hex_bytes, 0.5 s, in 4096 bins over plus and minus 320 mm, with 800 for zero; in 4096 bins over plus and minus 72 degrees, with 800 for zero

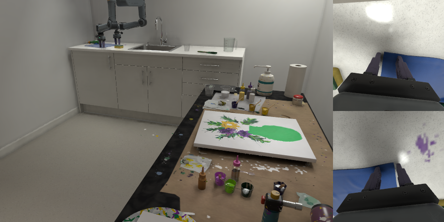R -651 431 3324, 0 100 0, 89 0 -46, 44. L -796 431 3078, 0 100 0, -84 -1 54, 44. Base. Camera 617, 0 39 92, 100 0 0

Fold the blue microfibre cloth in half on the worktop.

8027ED8097FC8067F7B2C7FE81980F8087FB800B1C800800800
